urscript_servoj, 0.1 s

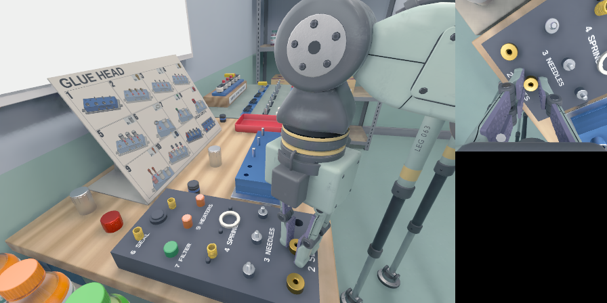R joints -53 102 75 111 -107 -99 -77, 663 -38 19, 0 0 -100, 26 -96 0, 19. Torso joints 587. Base. Camera 828 105 277, -37 -80 -48, -89 45 -6
servoj([-0.9164, 1.7759, 1.3116, 1.9444, -1.8603, -1.7312, -1.3458])
rq_move(215)
set_torso([0.587])
set_base([0.000, 0.000, 0.0000])

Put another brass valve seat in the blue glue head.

servoj([-0.9138, 1.7898, 1.2905, 1.9312, -1.8788, -1.7480, -1.3436])
rq_move(234)
